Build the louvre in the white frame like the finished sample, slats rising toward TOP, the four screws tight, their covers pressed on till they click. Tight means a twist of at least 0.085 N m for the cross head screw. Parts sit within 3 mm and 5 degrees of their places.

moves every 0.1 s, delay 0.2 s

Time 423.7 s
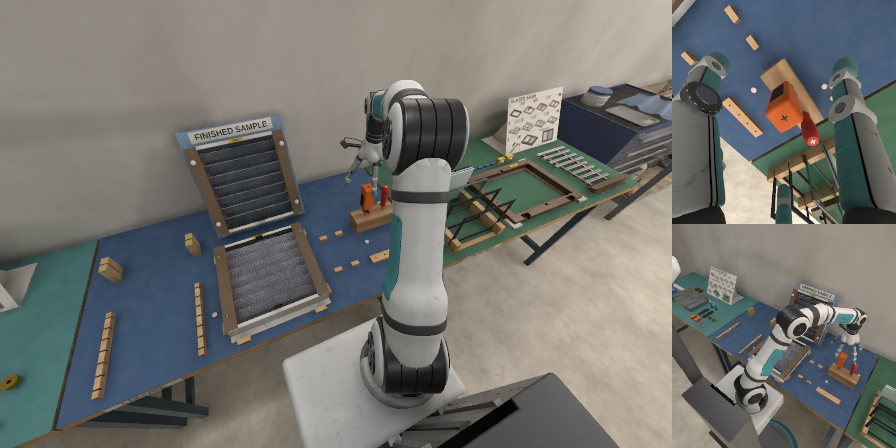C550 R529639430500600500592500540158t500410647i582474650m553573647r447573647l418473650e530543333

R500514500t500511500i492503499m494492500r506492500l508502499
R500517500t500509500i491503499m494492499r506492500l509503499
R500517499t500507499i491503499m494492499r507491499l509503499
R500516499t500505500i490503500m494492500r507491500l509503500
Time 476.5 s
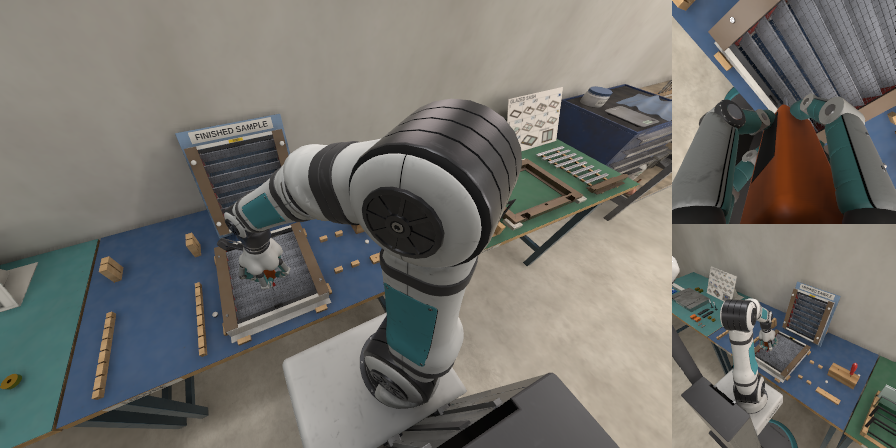C550 R453653341495600502592504540039t500473646i529484647m518521644r492526643l481502643e519527290

R545498517
R542499516i462515476r513475484
R539500516
R532501513
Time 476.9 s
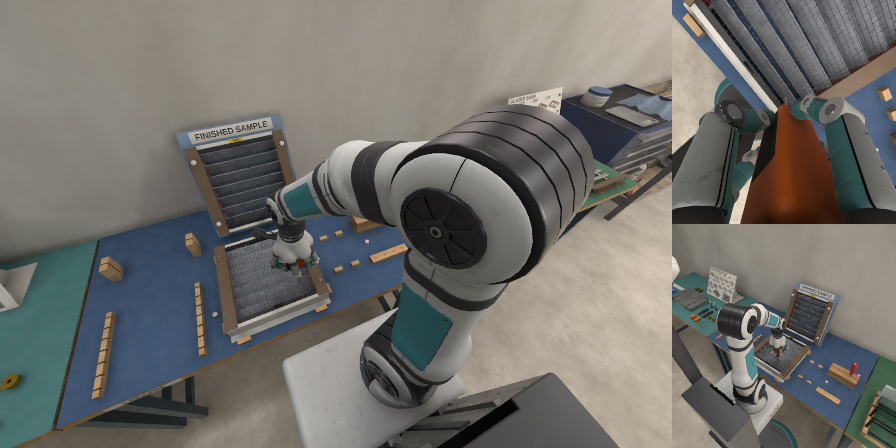C550 R472653348495600502592504540039t500473646i529484647m518521644r492526643l481503643e526526286

R522501510
R512500506m485476484
R505499502
R502498500
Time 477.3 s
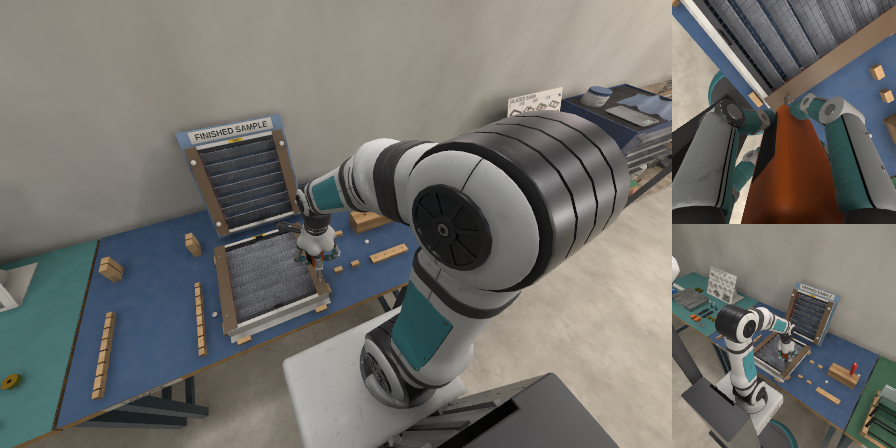C550 R485654354495600502592504540039t500473646i529484647m518521644r492526643l481503643e527526285

hold
hold
R501502500
R500505501
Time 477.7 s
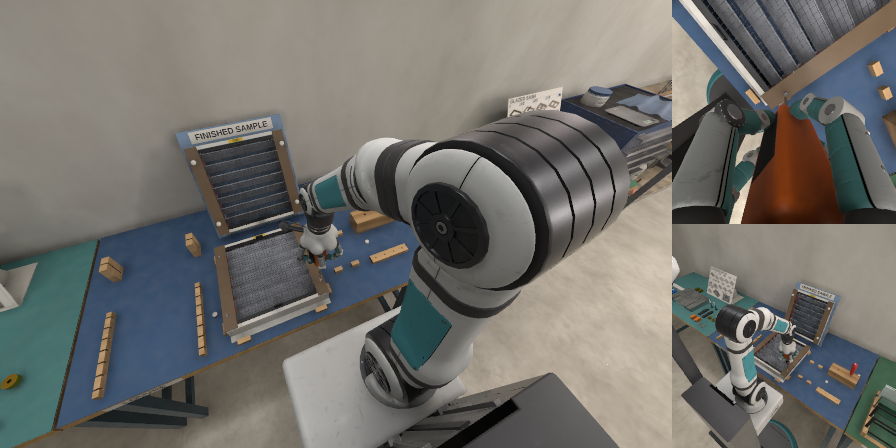C550 R487654355496600502592503540039t500473646i529484647m519521644r493526643l481503642e528526285

R500507502
R500506502
R501503500i462515475m486475483r512475484
hold
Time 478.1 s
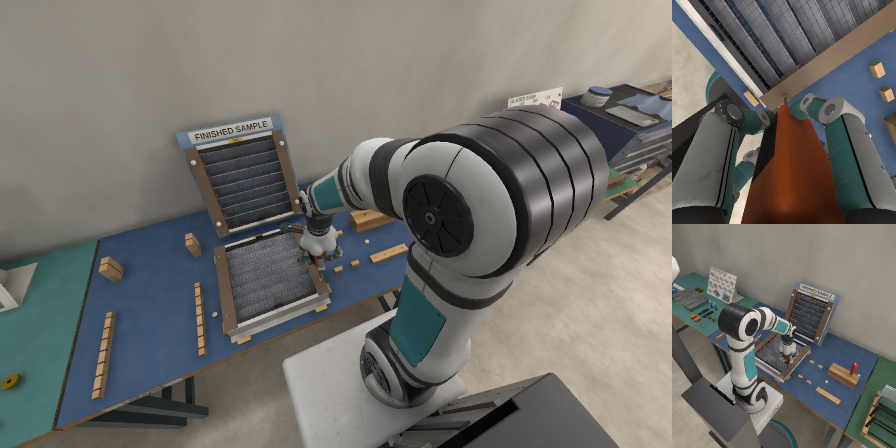C550 R486657355496600502592503540039t500473646i529484647m519521644r493526643l481503642e526526287

hold
hold
R501499500
R500500499
R500501499
